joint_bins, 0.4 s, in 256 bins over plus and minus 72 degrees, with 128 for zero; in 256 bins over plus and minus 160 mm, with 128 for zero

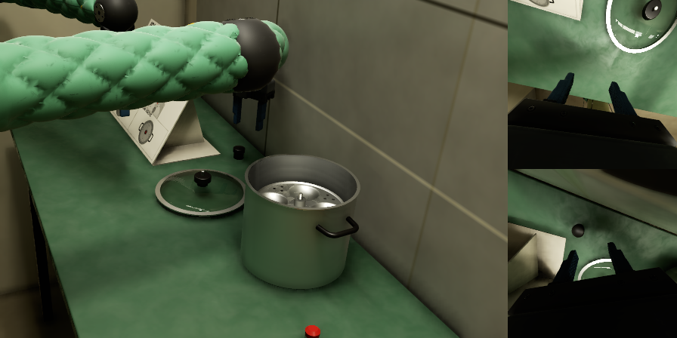R joints 92 -1 -105 62 -81 77 -147, 879 226 900, -1 0 -100, 49 -87 0, 56. L joints 81 61 -82 135 -94 93 -107, 552 237 981, 0 0 -100, 0 -100 0, 66. Torso joints 667. Base. Camera 190 -975 1485, 46 76 -46, 88 -48 7

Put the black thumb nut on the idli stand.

124 121 127 118 127 127 126 129 128 128 128 128 128 128 128 152 128 128 128 128
